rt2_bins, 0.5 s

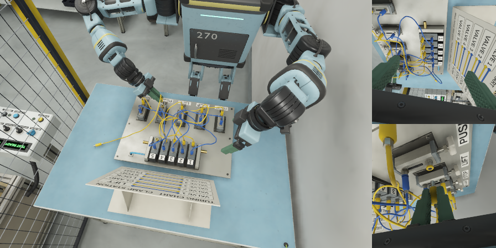R 348 -238 114, 12 69 -71, -98 18 1, 11. L 619 75 341, -9 -37 -93, 97 -25 1, 110. Base. Camera 943 -26 911, -51 -7 -86, -15 99 1

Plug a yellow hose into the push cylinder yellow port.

0 128 129 110 128 128 128 254 128 128 128 128 128 128 1 128 128 128
